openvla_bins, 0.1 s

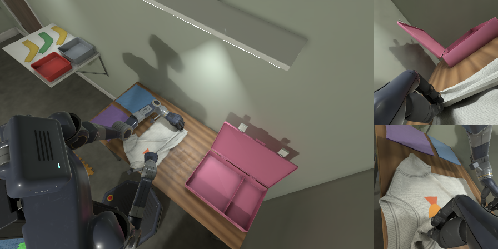R -232 237 1147, -6 47 88, -15 -88 46, 0, tips 15 38 125, 22 51 126, 4 50 125, -12 47 122, -28 49 109. L -46 33 1280, 45 66 60, -75 -9 65, 0, tips 14 -40 124, 22 -50 126, 5 -50 125, -13 -47 122, -28 -49 109. Base. Camera 1161, 6 -49 -87

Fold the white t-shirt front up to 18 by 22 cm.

128 129 128 128 128 128 0 128 128 128 128 128 128 128 128 128 128 128 128 128 128 128 128 128 129 131 124 130 1 128 128 128 128 128 128 128 128 128 128 128 128 128 128 128 128 128 128
